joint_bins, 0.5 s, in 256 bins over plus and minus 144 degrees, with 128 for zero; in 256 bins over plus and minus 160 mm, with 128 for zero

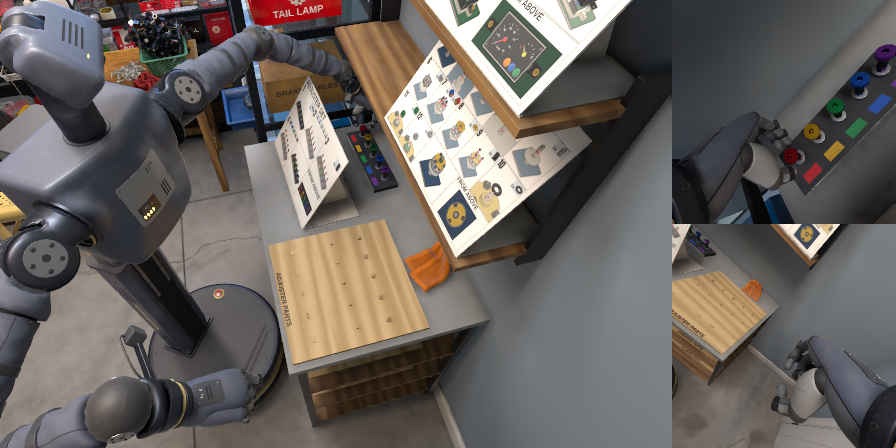R joints 37 77 -19 122 92 -74 -2, 442 -300 352, 0 0 -100, 76 65 0, 11, tips 17 28 107, 17 66 108, 6 43 74, -10 40 66, -21 39 60. L joints 41 83 -80 53 128 -30 -29, 384 740 78, -13 -6 -99, -92 -36 14, 30, tips 15 -24 124, 24 -70 126, 6 -69 125, -10 -40 66, -21 -39 59. Torso joints 789. Base. Camera 661 -401 1082, -19 55 -81, 95 31 -1

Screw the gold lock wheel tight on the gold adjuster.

128 128 128 128 128 128 128 31 128 128 128 128 128 128 128 128 128 128 128 128 128 128 128 132 128 128 136 112 128 145 81 128 128 128 128 128 128 128 128 128 128 128 128 128 128 128 128 128 128 128
